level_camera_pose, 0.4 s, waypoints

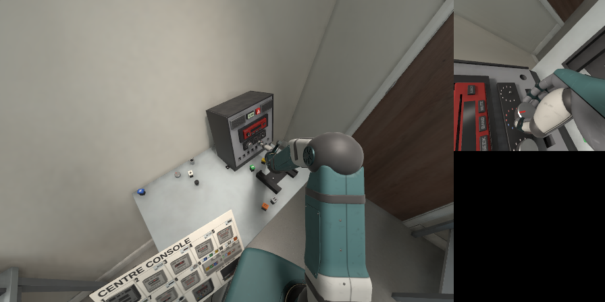R 201 615 620, -50 10 86, 69 65 32, 28, tips 15 26 124, 21 68 125, 4 69 125. Base. Head 27 48. Camera 789, 0 74 67, 100 0 0
R550654405450510586569565532028t500500500i500500500m500500500 B500500500 E500500

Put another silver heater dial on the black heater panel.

R550655409451508587568565532013t502522494i500486496m501492497
